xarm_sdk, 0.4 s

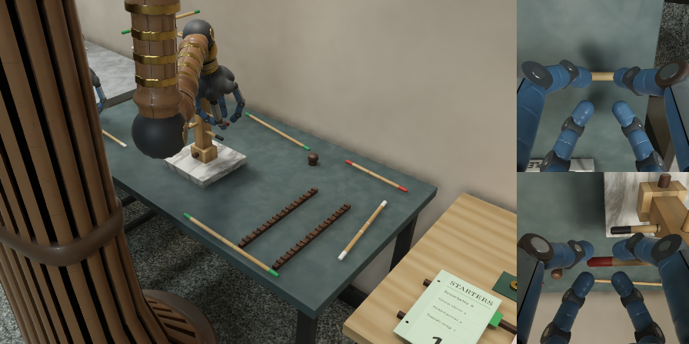R 457 -84 974, 25 -6 -97, 82 55 18, 36, tips 0 -28 179, 28 0 179, 0 28 179, -28 0 179. L 461 560 817, 0 0 -100, -55 84 0, 40, tips 0 30 179, 30 0 179, 0 -30 179, -30 0 179. Camera -573 -857 1657, 70 44 -56, 53 -84 1
right.set_servo_cartesian([457.2, -83.7, 974.0, 169.5, 10.7, 121.9])
right.set_gripper_position(155)
right.move_thumb(0.0, -27.5, 179.1)
right.move_index(28.3, 0.0, 178.6)
right.move_middle(0.2, 27.8, 178.9)
right.move_ring(-28.3, 0.0, 178.9)
left.set_servo_cartesian([460.9, 559.6, 817.3, -179.9, 0.0, -146.7])
left.set_gripper_position(172)
left.move_thumb(0.0, 29.7, 178.6)
left.move_index(29.8, -0.4, 178.6)
left.move_middle(-0.2, -29.5, 179.1)
left.move_ring(-29.9, -0.1, 178.7)

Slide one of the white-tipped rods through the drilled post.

right.set_servo_cartesian([452.6, -91.3, 983.3, 169.5, 10.7, 121.9])
right.set_gripper_position(156)
right.move_thumb(0.0, -27.5, 179.2)
right.move_index(28.8, 0.1, 178.9)
right.move_middle(0.4, 28.1, 179.4)
right.move_ring(-28.8, -0.2, 178.7)
left.set_servo_cartesian([460.8, 559.6, 817.3, -179.8, 0.0, -146.7])
left.move_thumb(0.0, 29.3, 178.6)
left.move_index(29.9, -0.4, 178.5)
left.move_middle(-0.2, -30.2, 179.0)
left.move_ring(-30.0, -0.2, 178.7)
